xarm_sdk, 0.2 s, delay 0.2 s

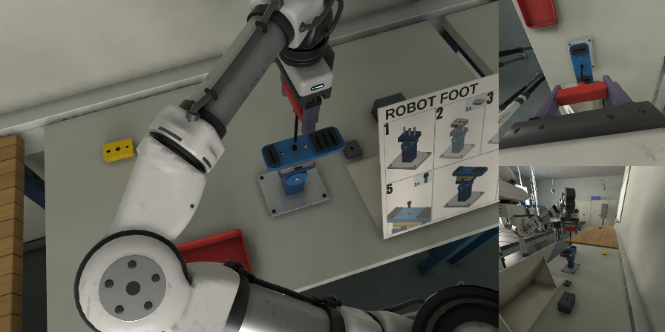R 629 -96 298, 0 0 -100, 96 -27 0, 75. Base. Camera 330 163 785, 45 -23 -86, -57 -82 -8
arm.set_servo_cartesian([628.6, -96.0, 298.3, 179.8, 0.0, 74.5])
arm.set_gripper_position(583)
base.move(0.0, 0.0, 0.0)

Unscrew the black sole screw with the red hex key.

arm.set_servo_cartesian([628.7, -95.0, 300.7, 180.2, -0.1, 29.0])
arm.set_gripper_position(507)
base.move(0.1, 0.0, 0.0)
